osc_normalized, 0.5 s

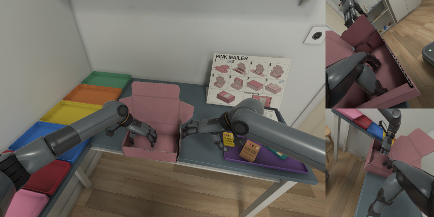R 522 -93 893, -1 -3 -100, 33 94 -3, 96, tips 17 -36 107, 32 130 107, 6 131 107, -20 130 104. L 557 173 798, 1 -1 -100, -10 99 -1, 81, tips 18 3 123, 28 -94 125, 6 -95 124, -17 -95 121. Base. Head 9 41. Camera 130 12 1403, 74 11 -66, 15 -99 0

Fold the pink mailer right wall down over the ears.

[0.155, 0.090, -0.046, 0.194, -0.050, 0.304, -1.00, 0.000, 0.000, 0.000, 0.000, 0.000, 0.000, 0.000, 0.000, 0.000, 0.000, 0.000, 0.000, 0.000, 0.000, 0.000, 0.000, 0.000, 0.000, -0.63, 0.000, 0.000, 0.000, 0.000, 0.000, 0.000, 0.000, 0.000, 0.000, 0.000, 0.000, 0.000, 0.000, 0.000, 0.000, 0.000, 0.000]
